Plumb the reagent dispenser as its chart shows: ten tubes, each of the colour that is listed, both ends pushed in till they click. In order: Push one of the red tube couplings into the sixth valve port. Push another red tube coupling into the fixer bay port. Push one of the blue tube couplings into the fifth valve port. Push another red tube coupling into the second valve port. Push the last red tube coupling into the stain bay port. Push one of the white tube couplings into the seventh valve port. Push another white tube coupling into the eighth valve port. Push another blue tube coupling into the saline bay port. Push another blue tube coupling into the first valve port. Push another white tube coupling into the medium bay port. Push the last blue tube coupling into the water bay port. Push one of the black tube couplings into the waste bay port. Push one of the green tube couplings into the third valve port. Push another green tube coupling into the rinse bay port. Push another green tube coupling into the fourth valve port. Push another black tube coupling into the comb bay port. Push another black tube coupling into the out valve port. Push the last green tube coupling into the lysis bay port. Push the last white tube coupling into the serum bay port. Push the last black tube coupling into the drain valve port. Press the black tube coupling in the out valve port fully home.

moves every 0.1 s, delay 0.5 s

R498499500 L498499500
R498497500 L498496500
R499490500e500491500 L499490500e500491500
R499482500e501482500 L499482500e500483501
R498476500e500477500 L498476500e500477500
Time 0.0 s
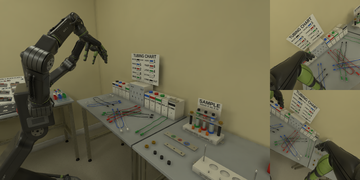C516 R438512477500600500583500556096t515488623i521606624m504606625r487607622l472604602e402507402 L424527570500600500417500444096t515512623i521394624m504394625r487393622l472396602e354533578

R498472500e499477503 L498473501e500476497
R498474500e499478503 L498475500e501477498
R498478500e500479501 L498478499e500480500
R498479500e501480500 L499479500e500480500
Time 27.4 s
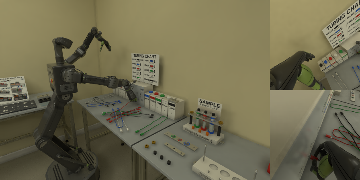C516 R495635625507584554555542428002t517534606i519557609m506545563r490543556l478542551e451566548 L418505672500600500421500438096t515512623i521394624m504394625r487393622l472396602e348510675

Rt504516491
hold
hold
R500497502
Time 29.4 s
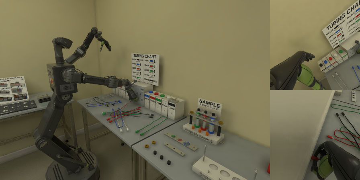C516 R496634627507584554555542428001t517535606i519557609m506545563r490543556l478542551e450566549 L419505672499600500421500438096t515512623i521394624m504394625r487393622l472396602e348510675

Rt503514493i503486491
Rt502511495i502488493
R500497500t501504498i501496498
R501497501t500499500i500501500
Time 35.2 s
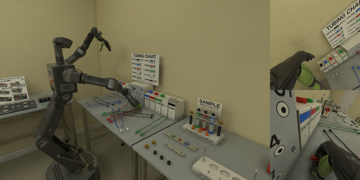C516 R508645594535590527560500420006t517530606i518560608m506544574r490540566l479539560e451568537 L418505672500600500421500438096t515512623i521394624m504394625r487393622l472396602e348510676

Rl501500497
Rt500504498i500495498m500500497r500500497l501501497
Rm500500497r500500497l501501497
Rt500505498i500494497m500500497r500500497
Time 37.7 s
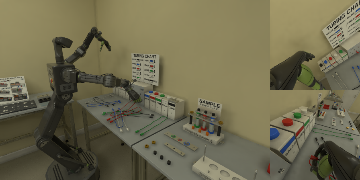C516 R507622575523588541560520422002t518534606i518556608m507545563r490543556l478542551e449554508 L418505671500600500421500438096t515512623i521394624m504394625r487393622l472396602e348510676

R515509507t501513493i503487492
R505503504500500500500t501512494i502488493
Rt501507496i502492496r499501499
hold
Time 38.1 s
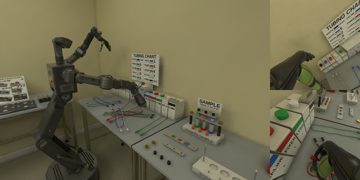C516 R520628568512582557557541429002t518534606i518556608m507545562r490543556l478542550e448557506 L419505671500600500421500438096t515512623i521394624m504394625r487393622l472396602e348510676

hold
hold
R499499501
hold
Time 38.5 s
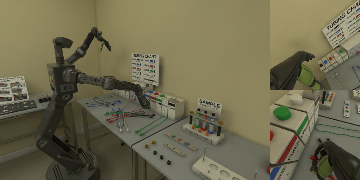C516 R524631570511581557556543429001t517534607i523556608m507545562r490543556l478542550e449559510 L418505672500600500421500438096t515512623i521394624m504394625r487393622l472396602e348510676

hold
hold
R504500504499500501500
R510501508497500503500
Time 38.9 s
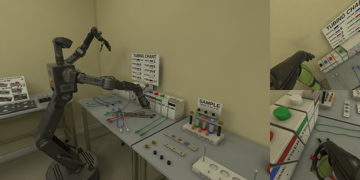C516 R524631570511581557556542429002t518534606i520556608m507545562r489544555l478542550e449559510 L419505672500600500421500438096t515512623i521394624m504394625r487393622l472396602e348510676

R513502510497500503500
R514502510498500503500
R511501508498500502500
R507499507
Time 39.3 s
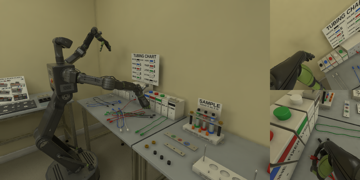C516 R525631570511582557556542429002t518534606i520556608m507545562r489544555l478542550e450559512 L418505671500600500421500438096t515512623i521394624m504394625r487393622l472396602e348510676

R505498505500500499500
R503498504
R502498504
R502498503
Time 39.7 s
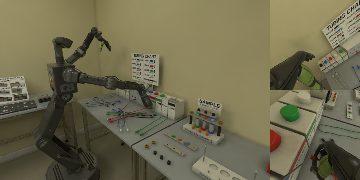C516 R531633574507584554554542427002t518534606i520556608m507545562r489544555l478542550e452561524 L419505672499600500421500438096t515512623i521394624m504394625r487393622l472396602e348510676

R502497504t502508496m500500501l501500501
R501497504t503510495i501490494
R501497504t503512494i501488493
Rt503513493i501487492
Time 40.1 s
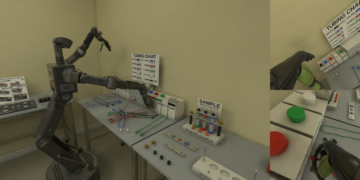C516 R533633576507584554554542427002t517534606i520556608m507545562r489544555l478542550e452562528 L418505671500600500421500438096t515512623i521394624m504394625r487393622l472396602e348510676

Rt503515492i501485491
Rt504516491i500484489
hold
hold
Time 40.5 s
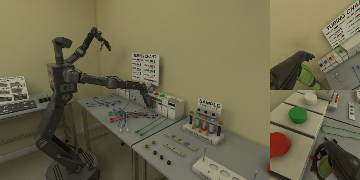C516 R534633576507584553554542427002t517534606i521556608m507545563r489544555l478542551e452563530 L418505671500600500421500439096t515512623i521394624m504394625r487393622l472396602e348510676

Rt505516491i503485490
hold
hold
R500497502
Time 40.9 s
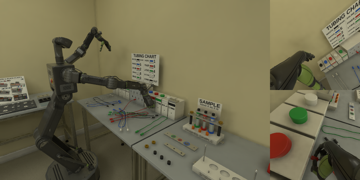C516 R534633577507584553554542427001t516534606i519556608m507545563r489544555l478542551e452563531 L418505672500600500421500438096t515512623i521394624m504394625r487393622l472396602e348510676

R501496503
R503495505t505517490
R505496506
R504497506
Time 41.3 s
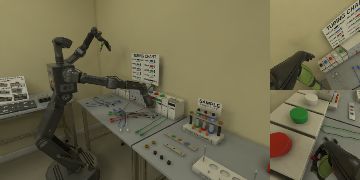C516 R534633577507584554554542427001t517534606i519556608m507545563r489544555l478542551e452563531 L418505672500600500421500438096t515512623i521394624m504394625r487393622l472396602e348510676

R503498505i504484490
hold
hold
hold
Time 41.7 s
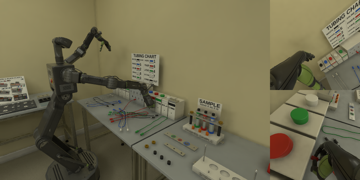C516 R535632578507584553554542427001t517534606i518556608m507545563r489544555l478542551e452563533 L418505671500600500421500438096t515512623i521394624m504394625r487393622l472396602e348510676

R500498502
R498498500
R497498499
R496498498
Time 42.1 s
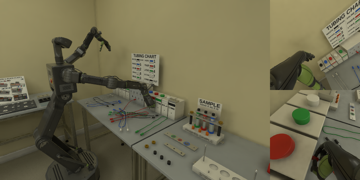C516 R535633578507584553554542427001t517534606i518556608m507545563r489544555l478542551e452564534 L418504671500600500421500439096t515512623i521394624m504394625r487393622l472396602e348510675

hold
hold
R498497500t502513493i502488493
R500497501t501505498i501496498
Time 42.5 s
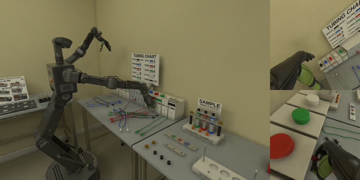C516 R535633578507584554554542427001t518534606i518556608m507545563r489544555l478542551e452563532 L419505672499600500421500438096t515512623i521394624m504394625r487393622l472396602e348510676

Rt500499500i500501500
Rt500497500i497502499
Rt500495500i499504499
R499497500t499489501i498513499m500499505r500498504l500498504
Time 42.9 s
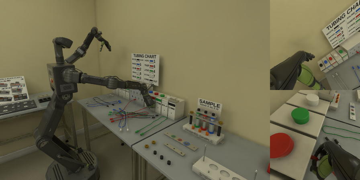C516 R535633577507584554554542427002t519534606i520556608m507545563r489544555l478542551e453563531 L419505672500600500421500438096t515512623i521394624m504394625r487393622l472396602e348510676

R496490495t499491501i498511499m500498507r501496505l500499503
R493480489t499497500m500498507r500498506l501498506e501487482
R485469482500498500500i499501500m500500506r500500503l501500503e500478467
R478461479499496500500t500502499r500500502l500500503e495477457
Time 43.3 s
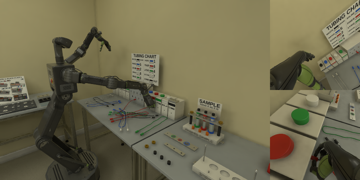C516 R535632578507584554554542427006t518531606i519559608m507545563r489544555l478542551e452563532 L419505672500600500421500438096t515512623i521394624m504394625r487393622l472396602e348510676

R473463481498490498500m500501503r500500502l500500502
R472469486498483497500r500500502
R472475491498479497500r500500502
R473477494498478496500r500500502l500500501
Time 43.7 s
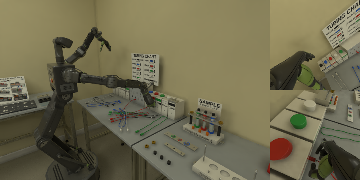C516 R533625574507584554555542428017t517524607i517570607m507543571r490541562l479540556e452557523 L419505672500600500421500438096t515512623i521394624m504394625r487393622l472396602e348510676

R473481495498479495500
R473483496498479495500
R473485497498478496500l501499501
R474486497499478496500
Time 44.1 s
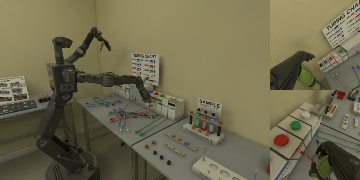C516 R521612567499586552571537440017t517525606i517569608m507544574r490541564l478540558e448551504 L418505671500600500421500438096t515512623i521394624m504394625r487393622l472396602e348510676

R474486497500479495500
R475486498500479495500
R475487499500478495500
R476488499501478495500
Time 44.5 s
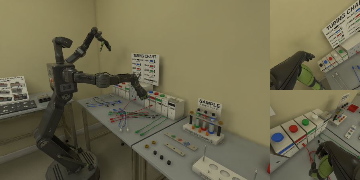C516 R509605565489588547589529465017t517525606i517569608m507544574r490541566l478539559e441549492 L418505672500600500421500438096t515512623i521394624m504394625r487393622l472396602e348510676

R476488499501478495500
R476489499501478496500
R477489499502479496500
R477489499503479496500
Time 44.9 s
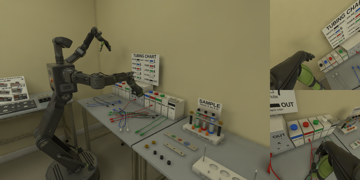C516 R499600563482589542597522495017t517525606i517569608m507544574r490541566l479539560e435549483 L418505672500600500421500438096t515512623i521394624m504394625r487393622l472396602e348510676

R478490499503478496500
R479490500503478496500
R481490500503478496500
R482491500504478496500
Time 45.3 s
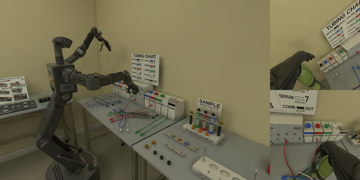C516 R488595563475590536595515527017t517525606i517569608m507544574r490541566l479539560e430549477 L418505672500600500421500438096t515512623i521394624m504394625r487393622l472396602e348510676

R484493500504479497500
R487494500504481497500
R492496500503485498500
R496497500502490499500
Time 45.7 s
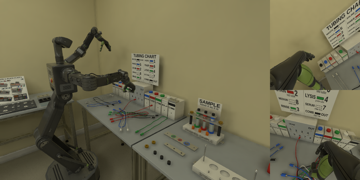C516 R480591562470590531582507557017t517525606i517569608m507544574r490541566l479539560e426548474 L418505672500600500421500438096t515512623i521394624m504394625r487393622l472396602e348510676

R497498501
hold
hold
hold
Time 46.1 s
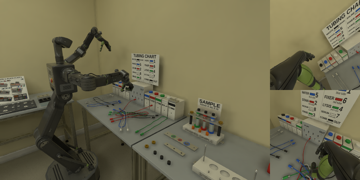C516 R475589562466590528563500577017t517525606i517569608m507544574r490541566l479539560e426548474 L418505672500600500421500438096t515512623i521394624m504394625r487393622l472396602e348510676

B500499500
B500494498
B501487495
B501480493
B501473491
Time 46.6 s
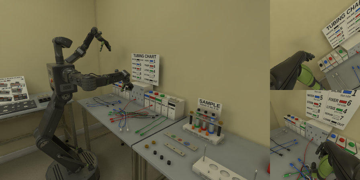C516 R474589562465590527560500580017t517525606i517569608m507544574r490541566l479539560e426548474 L418505672500600500421500438096t515512623i521394624m504394625r487393622l472396602e348510676

B501467489
B501462487
B501457486
B501453484
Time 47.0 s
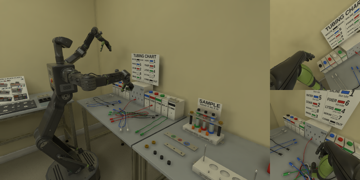C516 R477589557465590527561500579017t517525606i517569608m507544574r490541566l479539560e428548469 L422505668500600500420500439096t515512623i521394624m504394625r487393622l472396602e353510672

B501449483
B501446481
B502443481
B502441480
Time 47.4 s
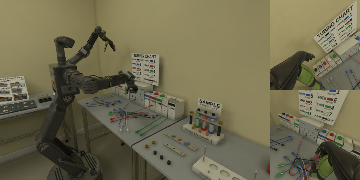C516 R487589538466590528564500577017t517525606i517569608m507544574r490541566l479539560e434548453 L437505651500600500418500442096t515512623i521394624m504394625r487393622l472396602e367510659

B501441480
B501441480
B501442480
B501444481
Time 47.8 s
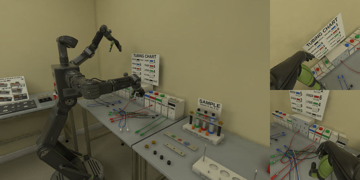C516 R499589512468590530568500573017t517525606i517569608m507544574r490541566l479539560e442548429 L455505627500600500415500447096t515512623i521394624m504394625r487393622l472396602e386510638

B501447482
B502450483
B502454484
B501458486
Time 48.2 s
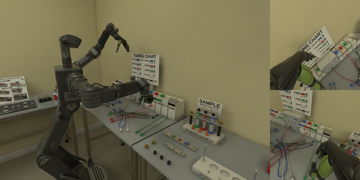C516 R512589481469590532573500569017t517525606i517569608m507544574r490541566l479539560e450548403 L475505599500600500412500452096t515512623i521394624m504394625r487393622l472396602e406510615

B501464488
B501470490
B501476491
B500482494
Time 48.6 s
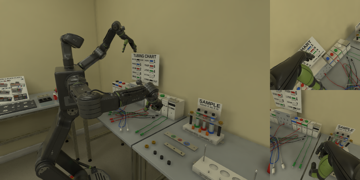C516 R521589455471590534576500565017t517525606i517569608m507544574r490541566l479539560e455548380 L490505574500600500410500457096t515512623i521394624m504394625r487393622l472396602e422510594

B500489496
hold
hold
hold
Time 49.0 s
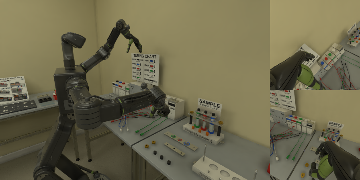C516 R526589438472590535578500562017t517525606i517569608m507544574r490541566l479539560e457548366 L499505559500600500408500460096t515512623i521394624m504394625r487393622l472396602e431510581

Lm500501500
Li498500500m500515500r500508501l500501501
Li496500500m500547485r500538496l502520507
Li495500500m501555465r502563471l505552498
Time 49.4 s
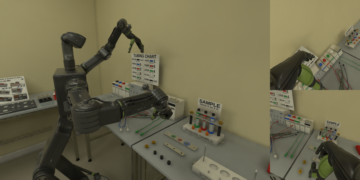C516 R526589435473590535579500562017t517525606i517569608m507544574r490541566l479539560e457548363 L500505556500600500408500461096t515512623i521394624m504394625r487393622l472396602e433510578

Lm502540454r502552451l507562471
Li498500500m502516465r502525452l505540452
Lr501504474l502512464
Ll500499483
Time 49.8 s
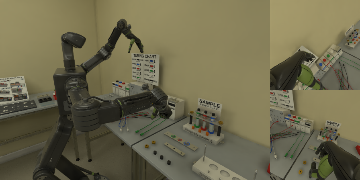C516 R526589435473590535579500562017t517525606i517569608m507544574r490541566l479539560e457548363 L501505556500600500408500461092t515512623i519395624m504416623r487408623l472401605e434510578

hold
L499500501r500500498
L500503506499497499500l500500499
L502510516498493498500r500500499
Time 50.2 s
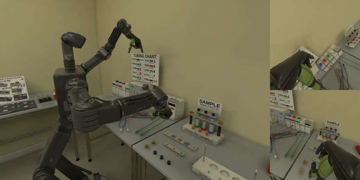C516 R526589435473590535579500562017t517525606i517569608m507544574r490541566l479539560e457548363 L500505556500600500408500461072t515512623i515395624m506456576r490460569l479462565e433510578

L504519527496488497500
L506528537495484496500
L506537545495480496500e490525526
L504545552494476495500e484528530
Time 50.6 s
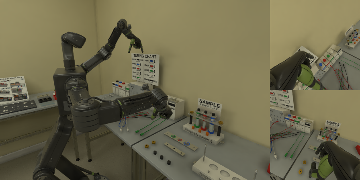C516 R526589435473590535579500562017t517525606i517569608m507544574r490541566l479539560e457548363 L501505556500600500409500459072t515512623i515394624m506456575r490460566l478461560e433510578

L500554557494473494500e481537532
L494562560495472493500e475541533
L487569561496471493500e467540532
L479573559497471493500e461540529
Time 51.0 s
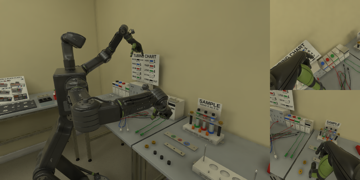C516 R526589435473590535579500562017t517525606i517569608m507544574r490541566l479539560e457548363 L504517571506600494421501439072t515512623i515394624m506456575r490460566l478461560e431519588

L470575555498472492500e458541525
Re502499501 L461575549499473492500e452536521
L454572542499475493500e449528516
L450568534499478494500e449522511
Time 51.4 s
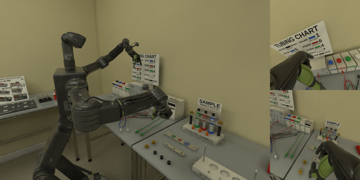C516 R526589435473590535579500562017t517525606i517569608m507544574r490541566l479539560e457548363 L503544597519598491453501412072t515512623i515394624m506456575r490460566l478461560e419536602

L447561526500480494500
L446553519500483495500
L448544512500486495500
L453536507500488496500
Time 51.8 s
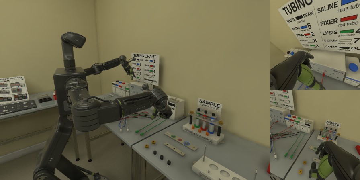C516 R526589435473590535579500562017t517525606i517569608m507544574r490541566l479539560e457548363 L488577618532595500491503400072t515512623i515394624m506456575r490460566l478461560e398551612

L459528503499490497500
L467521501499492498500
L476513500499495498500
L485507500500497499500
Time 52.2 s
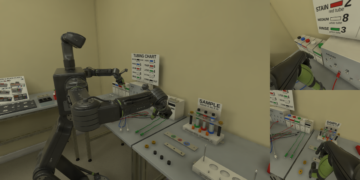C516 R526589435473590535579500562017t517525606i517569608m507544574r490541566l479539560e457548363 L466601628539592509517502402072t515512623i515394624m506456575r490460566l478461560e376557614

L493502499
hold
L499500500
hold
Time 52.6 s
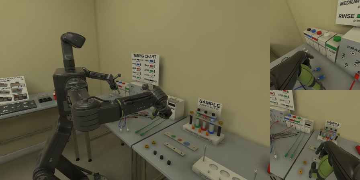C516 R526589435473590535579500562017t517525606i517569608m507544574r490541566l479539560e458548363 L451611629542590513529500404072t515512623i515394624m506456575r490460566l478461560e365556612

L499499500
hold
L499498499
L498497499
hold
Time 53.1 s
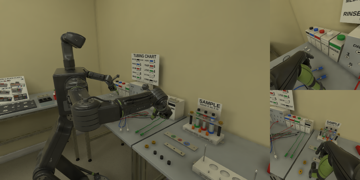C516 R526589435473590535579500562017t517525606i517569608m507544574r490541566l479539560e458548363 L450612629542590514530501405072t515512623i515394624m506456575r490460566l478461560e364556612

hold
hold
L497506499t500491502i500509502
L495514498t500488501i500511501
L493525497t500487501i500513500
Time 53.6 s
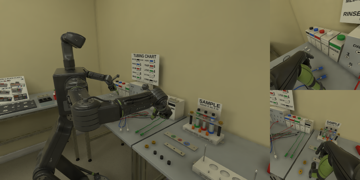C516 R526589435473590535579500562017t517525606i517569608m507544574r490541566l479539560e458548363 L449611629541590514530501405072t515512623i515394624m506456575r490460566l478461560e363556612

L494533497t500491497i500512493
L497536499t500491492i500513485
L502533502t500488484i500511484
L504525502t500490485i501510489e512507501
L505515501t501489490i501510496e510504501
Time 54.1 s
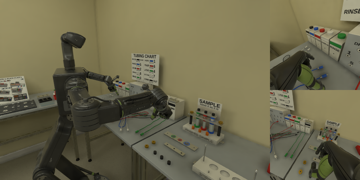C516 R526589435473590535579500562017t517525606i517569608m507544574r490541566l479539560e458548363 L448615628541590514530501405057t515502625i515405625m506456575r490460566l478461560e363557612

L503505501t500495498i500501499
Lt501492497i501505498m500500498r500500498l501500498
Lt500497499i500503500m500501500r500499500l501500500
Lt500498499r500500501
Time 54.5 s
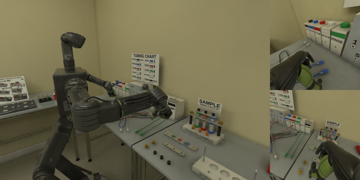C516 R526589435473590535579500562017t517525606i517569608m507544574r490541566l479539560e458548363 L448631628541590513530500405033t516487613i516422609m506456575r490460566l478461560e367561612

Lt500499500m500500501r500500501
L500500500i500502500
L503505501503501501500t501497500i501504500
L507510502506501502500t501496500
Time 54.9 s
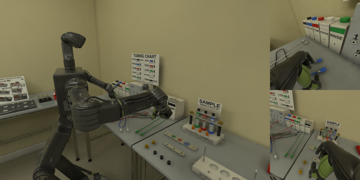C516 R526589435473590535579500562017t517525606i517569608m507544574r490541566l479539560e458548363 L449633628541590514530500405021t516478606i517429606m506456574r490460565l479461559e368562612

L509513502507501502500t501496500
L510514502507501502500t500498499i500502499
L508515503505501501500t501494498i501508497m500500497r500500497l500500498
L506515503t500501500i500501500m500500499r500500499l500500499
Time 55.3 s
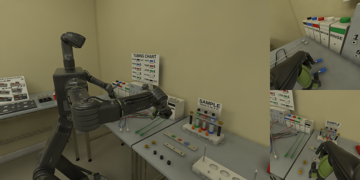C516 R526589435473590535579500562017t517525606i517569608m507544574r490541566l479539560e458548363 L450634628541590514530501405017t516476606i517432607m506456574r490460566l479461560e370563612

L504512503t500496499i500504499m500500498r500500498l500500498
L503507502t500501501i499496502m500500502r500500502l500500501
L501503501t500501501
hold
